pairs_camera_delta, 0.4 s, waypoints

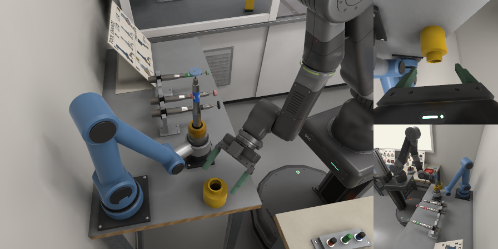R 96 155 723, -57 82 9, 67 53 -52, 99. Camera 758, -6 -66 -75

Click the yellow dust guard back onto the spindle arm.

position x=-14 y=+62 z=+49 rotation rx=+0.0 ry=-0.1 rz=+0.3
